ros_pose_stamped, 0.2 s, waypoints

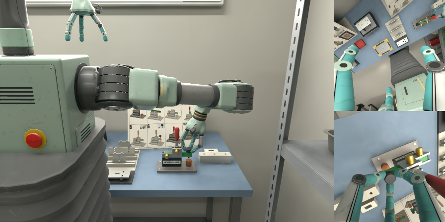R 428 -450 99, 0 25 -97, 76 63 16, 22, tips 0 -18 145, 19 9 147, -15 11 144. L 452 -11 584, 0 0 -100, 0 -100 0, 142, tips 0 82 147, 71 -41 147, -71 -41 147. Base. Camera -512 -348 554, 96 0 -28, 0 -100 0
right_pose: {position: {x: 0.4275, y: -0.4501, z: 0.0987}, orientation: {x: -0.414, y: -0.902, z: -0.114, w: 0.051}}
right_gripper: {position: 0.0218}
right_thumb: {thumb_x: 0.0000, thumb_y: -0.0177, thumb_z: 0.1455}
right_index: {index_x: 0.0187, index_y: 0.0087, index_z: 0.1474}
right_middle: {middle_x: -0.0150, middle_y: 0.0107, middle_z: 0.1444}
left_pose: {position: {x: 0.4519, y: -0.0110, z: 0.5843}, orientation: {x: -1.000, y: 0.000, z: 0.000, w: 0.001}}
left_gripper: {position: 0.1421}
left_thumb: {thumb_x: 0.0000, thumb_y: 0.0820, thumb_z: 0.1466}
left_index: {index_x: 0.0711, index_y: -0.0410, index_z: 0.1465}
left_middle: {middle_x: -0.0711, middle_y: -0.0410, middle_z: 0.1465}
base: {forward: 0.0000, left: 0.0000, turn_left: 0.000}

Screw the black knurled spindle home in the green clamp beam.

right_pose: {position: {x: 0.4279, y: -0.4479, z: 0.0980}, orientation: {x: -0.683, y: -0.718, z: -0.097, w: 0.091}}
right_gripper: {position: 0.0073}
right_thumb: {thumb_x: 0.0000, thumb_y: -0.0073, thumb_z: 0.1412}
right_index: {index_x: -0.0007, index_y: 0.0010, index_z: 0.1372}
right_middle: {middle_x: -0.0020, middle_y: -0.0009, middle_z: 0.1366}
left_pose: {position: {x: 0.4527, y: -0.0114, z: 0.5839}, orientation: {x: -1.000, y: 0.000, z: 0.001, w: 0.002}}
base: {forward: 0.0001, left: 0.0001, turn_left: 0.000}
